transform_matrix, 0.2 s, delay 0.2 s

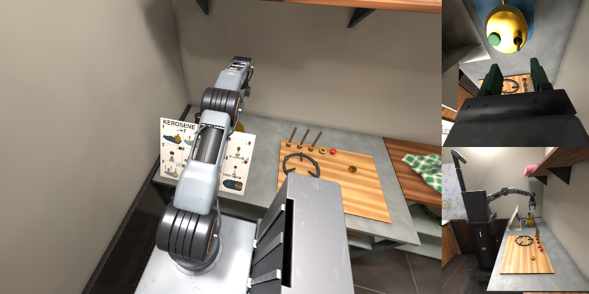R 66 -624 251, 0 0 -100, 2 -100 0, 52. Base. Head -75 52. Camera -41 94 836, 16 -59 -79, -97 -26 0
matrix: 1.000 0.016 0.000 0.066 0.016 -1.000 0.000 -0.624 0.000 0.000 -1.000 0.251; gripper: 0.052
base: 0.000 0.000 0.000
head: -1.308 0.909

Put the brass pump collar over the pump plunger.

matrix: 1.000 0.016 0.002 0.066 0.016 -1.000 0.000 -0.624 0.002 0.001 -1.000 0.251
base: -0.031 0.000 0.000
head: -1.306 0.909
